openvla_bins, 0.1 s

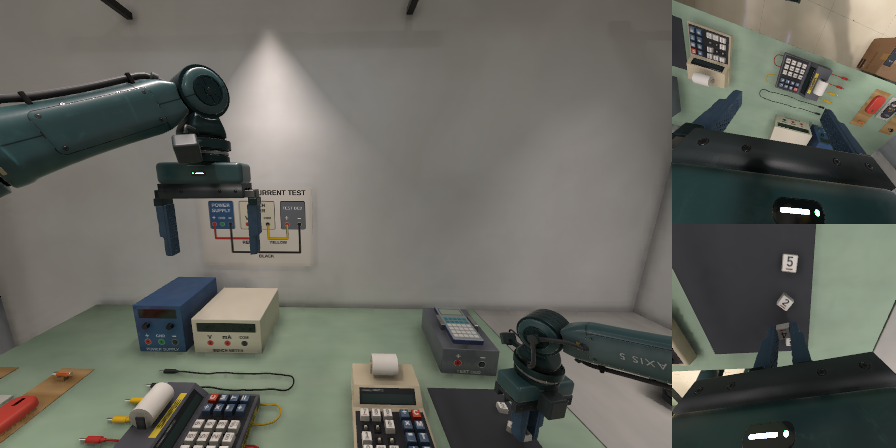R 353 386 457, 0 98 20, 99 -3 14, 17. L -183 33 367, 0 98 19, -100 1 -5, 110. Base. Camera 511, 0 -98 -20

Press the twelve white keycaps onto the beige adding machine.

115 125 127 128 96 121 20 128 128 128 128 128 128 255 128 128 128
